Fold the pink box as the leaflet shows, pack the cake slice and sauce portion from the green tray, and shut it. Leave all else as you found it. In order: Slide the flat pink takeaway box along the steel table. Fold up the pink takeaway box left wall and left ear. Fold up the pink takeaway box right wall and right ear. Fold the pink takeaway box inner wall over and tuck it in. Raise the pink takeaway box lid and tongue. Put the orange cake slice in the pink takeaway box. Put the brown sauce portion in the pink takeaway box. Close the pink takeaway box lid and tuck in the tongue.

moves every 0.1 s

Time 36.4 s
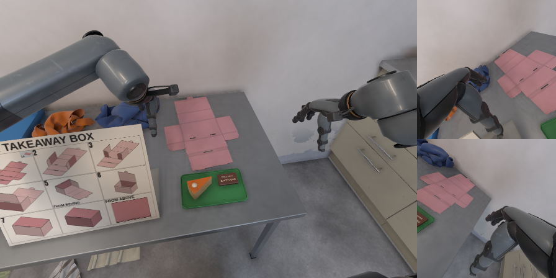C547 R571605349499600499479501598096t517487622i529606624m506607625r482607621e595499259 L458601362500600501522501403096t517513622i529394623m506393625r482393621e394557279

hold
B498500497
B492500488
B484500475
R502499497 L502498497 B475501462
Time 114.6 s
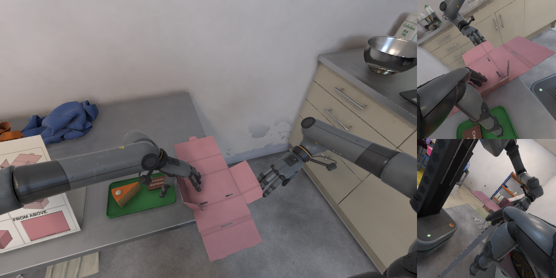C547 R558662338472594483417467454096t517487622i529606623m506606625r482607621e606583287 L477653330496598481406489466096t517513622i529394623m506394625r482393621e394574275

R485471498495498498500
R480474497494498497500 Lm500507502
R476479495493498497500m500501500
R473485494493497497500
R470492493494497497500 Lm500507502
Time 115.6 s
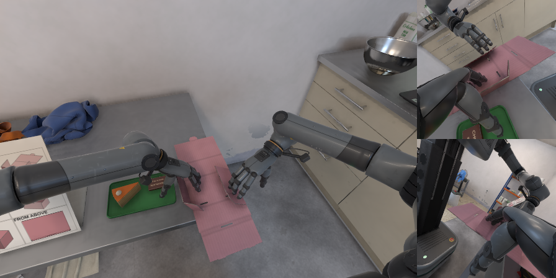C547 R534653330480593468418467454096t517487622i529606623m506607625r482605621e602583292 L477653330496598481406489466096t517513622i529394623m506394625r482393621e394575275

R507499502501501501500 Lm500506502
R525493504502503501500r500503499
R537495500502505503500r500502499 Lm500505502
R540504494502506505500r500500499
R533515486501507507500r500499500
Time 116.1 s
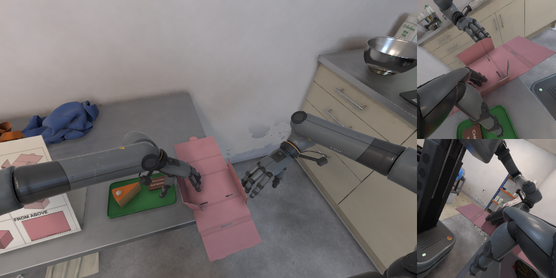C547 R547652330474592472417464458096t517487622i529606623m506607625r482608621e609579285 L477653330496598481406489466096t517513622i529394623m506394625r482393621e394575276

R523521481500507507500e513499479 Lm500505502
R512523479501508507500e511501480
R502523481503509507500e509503480 Lm500504501
R498517486503507506500
R498508494
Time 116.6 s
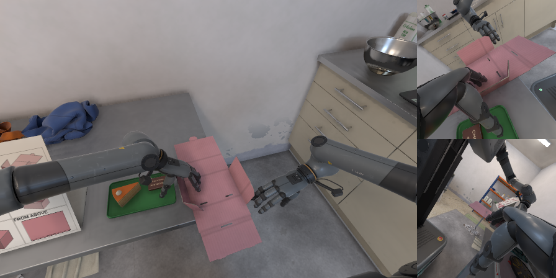C547 R552662320458589481417454469096t517487622i529606623m506607625r482607621e615580274 L477653330496598481407489466096t517513622i529394623m506394624r482393621e394574276

hold
Lm500504502
R500500501
R498500500
R493500499 Lm500504502
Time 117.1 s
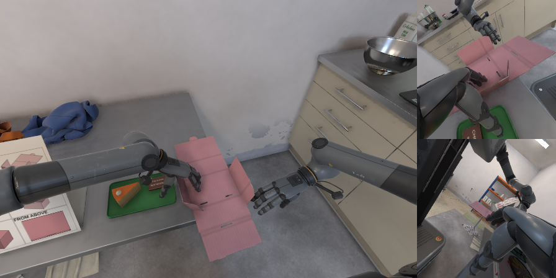C547 R551662320458589481417454469096t517487622i529606623m506607625r482607621e615580274 L477653330495598481407489466096t517513622i529394623m506393624r482393621e394574275

R490500498
R489500497499501500500 Lm500503502
R489500498
R489500498500500500500
R488499500502500500500
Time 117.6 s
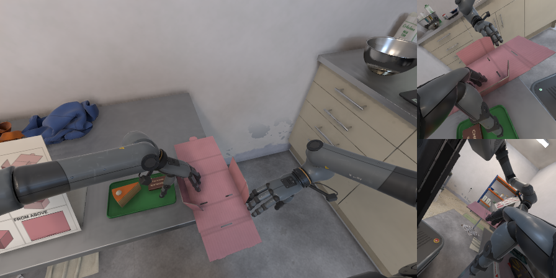C547 R546662318458589481417454470096t517487622i529606623m506607625r482606621e615581273 L477653330496598481407489466096t517513622i529394623m506393625r482393621e394574276

R486499502503500499500
R486496505506500496500r500502500
R487493507508500491500
R489491508510501487500r500503499 Lm500502501
R490490509510501484500r500503499
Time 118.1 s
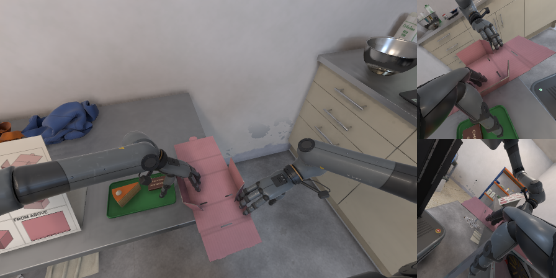C547 R540660320469595492412468465096t517487622i529606623m506607625r482606622e616576274 L477653330496598481407489466096t517513622i529394623m506393625r482393621e394574275

R491489510508501484500r500503499
R492490511506501484500r500503499e499482512
R492491514503501485500
R493492517499501486500
R489494513496501488500
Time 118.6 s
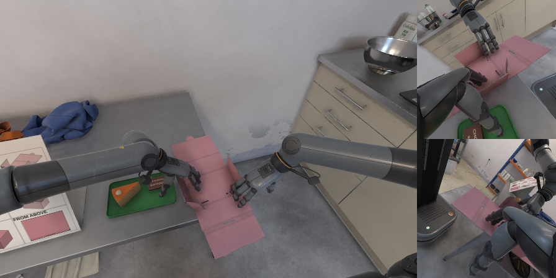C547 R537654326497600501407498464096t517487622i529606623m506607625r482608621e615569281 L477653330495598481407489466096t517513622i529394623m506392624r482393621e394574275

R483495505495501492500
R479495507494501493500
R480494518493502491500 Lm500505502
R482494530492504491500r500499501
R484494537493506492500r500498501
